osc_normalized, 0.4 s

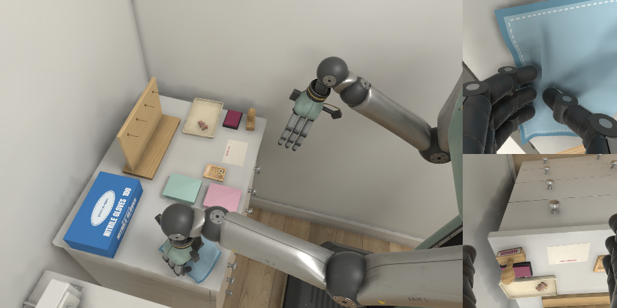R 419 -260 927, 25 0 -97, 0 100 0, 126, tips 0 -75 145, 23 74 147, 0 74 147, -23 74 147. L 614 188 818, 0 0 -100, -54 -84 0, 5, tips 0 12 145, 23 -11 146, 0 -11 147, -23 -11 146. Camera 452 456 1714, 12 -57 -81, -97 -26 4

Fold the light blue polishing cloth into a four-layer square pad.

[0.000, 0.000, 0.000, 0.000, 0.000, 0.000, -1.00, 0.000, 0.000, 0.000, 0.000, 0.000, 0.000, 0.000, 0.000, 0.000, 0.000, 0.000, 0.000, -0.048, -0.028, 0.000, -0.011, 0.004, -0.424, 0.88, 0.000, 0.007, 0.003, 0.000, 0.000, 0.000, 0.000, 0.000, 0.000, 0.000, 0.000, 0.000]
